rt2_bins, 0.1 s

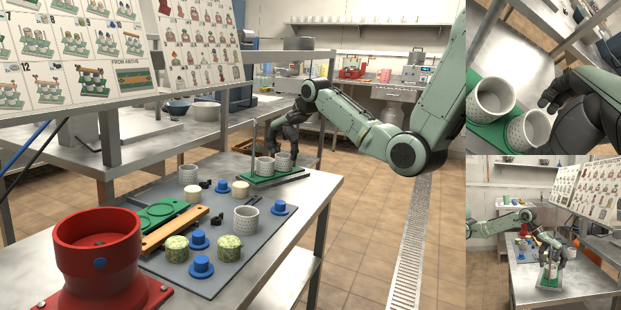R 457 -417 89, -10 -12 -99, 74 -67 0, 68, tips 20 12 149, 31 98 150, 8 99 150, -13 50 71. Base. Camera 424 715 442, 17 -93 -31, -98 -19 4

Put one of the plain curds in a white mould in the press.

0 128 135 137 128 127 129 106 128 128 128 128 129 128 128 129 128 128 127 130 128 128 128
